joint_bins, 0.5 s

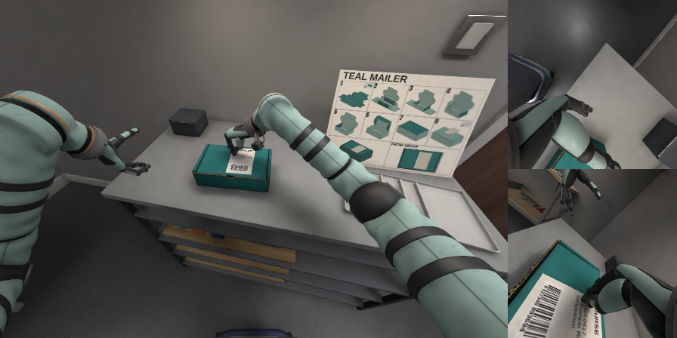R joints 82 21 -35 71 89 -83 12, 628 63 917, 6 12 -99, 45 88 14, 0, tips 11 42 101, 17 37 103, 3 39 103. L joints 48 53 4 119 112 -138 -105, 558 300 986, 91 -25 -34, 33 -9 94, 81, tips 12 10 103, 17 -87 105, 3 -90 105. Torso joints 155. Base. Head 0 31. Camera 209 1 1268, 70 0 -71, 0 -100 0

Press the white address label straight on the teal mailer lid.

130 131 133 114 135 128 112 0 128 128 128 128 128 128 128 128 128 128 128 128 129 128 128 129 255 128 128 128 128 128 128 128 128 128 128 128 128 128 128 128
